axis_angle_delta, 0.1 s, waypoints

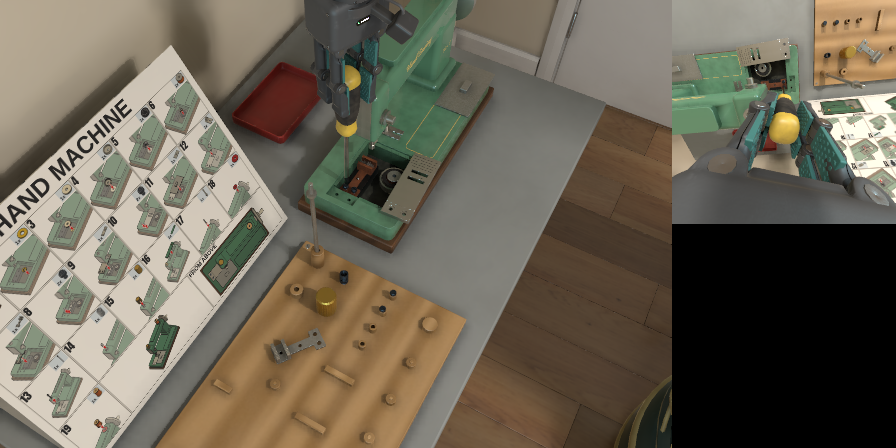R 903 8 236, 0 1 -100, 58 82 1, 28. Base. Camera 727 605 840, 17 -54 -82, -96 -29 -1

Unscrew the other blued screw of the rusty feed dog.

position: 0.1 -0.1 0.4; rotation: -0.23 -0.10 -0.97 0.8; gripper: 0.0
base: 0.0 0.0 0.0
